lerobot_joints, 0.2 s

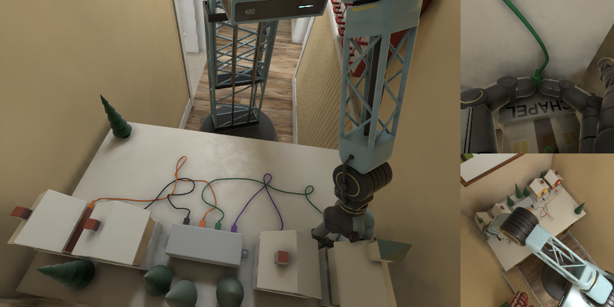R joints 5 65 8 86 -18 8 -52, 896 23 21, 37 6 -93, 36 91 20, 4, tips 0 -15 158, 30 95 176, 0 13 160, -30 94 176. Torso joints 658. Base. Camera 923 -321 676, -52 15 -84, 24 97 2
{"j1.pos": 5.0, "j2.pos": 64.5, "j3.pos": 8.0, "j4.pos": 86.2, "j5.pos": -18.2, "j6.pos": 8.3, "j7.pos": -52.1, "grip.pos": 3, "thumb_x.pos": 0.0, "thumb_y.pos": -14.9, "thumb_z.pos": 158.1, "index_x.pos": 30.3, "index_y.pos": 95.2, "index_z.pos": 176.2, "middle_x.pos": 0.0, "middle_y.pos": 12.5, "middle_z.pos": 160.0, "ring_x.pos": -30.3, "ring_y.pos": 94.3, "ring_z.pos": 176.4, "t1.pos": 658.1, "forward.pos": 0.0, "left.pos": 0.0, "turn_left.pos": 0.0}

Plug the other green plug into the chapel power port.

{"j1.pos": 5.0, "j2.pos": 64.4, "j3.pos": 7.9, "j4.pos": 86.3, "j5.pos": -18.2, "j6.pos": 8.0, "j7.pos": -52.0, "grip.pos": 2, "thumb_x.pos": 0.0, "thumb_y.pos": -15.4, "thumb_z.pos": 158.6, "index_x.pos": 30.3, "index_y.pos": 94.8, "index_z.pos": 176.4, "middle_x.pos": 0.0, "middle_y.pos": 12.5, "middle_z.pos": 160.1, "ring_x.pos": -30.3, "ring_y.pos": 94.3, "ring_z.pos": 176.4, "t1.pos": 658.2, "forward.pos": 0.0, "left.pos": 0.0, "turn_left.pos": 0.0}
